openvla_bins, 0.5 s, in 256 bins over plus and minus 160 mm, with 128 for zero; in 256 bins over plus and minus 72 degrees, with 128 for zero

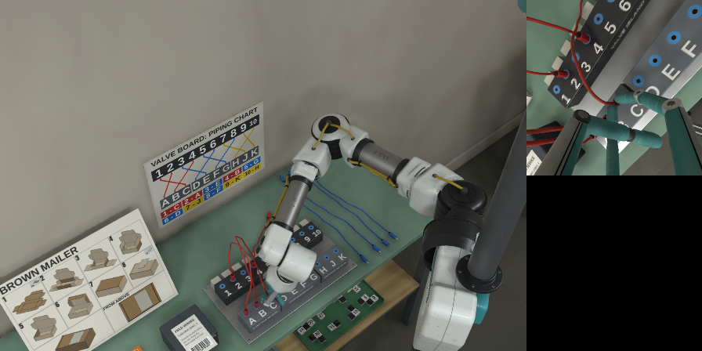R 9 327 1696, -25 41 88, 64 75 -16, 34, tips 0 53 155, 8 3 200, -8 1 198. Base. Camera 1565, -2 -67 -74

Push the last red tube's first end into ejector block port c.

128 131 130 128 128 128 56 128 128 128 130 134 129 126 137 132 128 128 128
